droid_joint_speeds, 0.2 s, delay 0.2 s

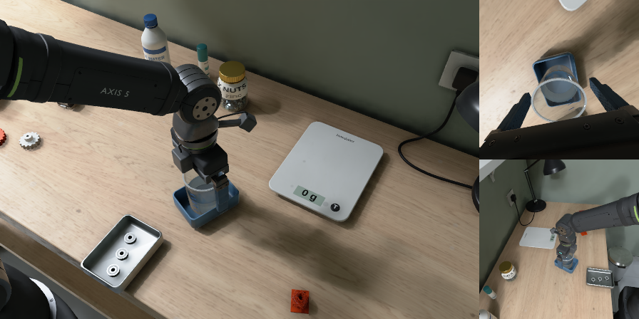R joints 25 18 108 0 54 -2, 391 -170 66, 0 0 -100, -38 -93 0, 110. Camera -12 -516 759, 54 35 -77, 53 -85 -2

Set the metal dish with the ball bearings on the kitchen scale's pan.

[0.02, -0.36, 0.27, -0.06, 0.35, -0.37, 0.00]
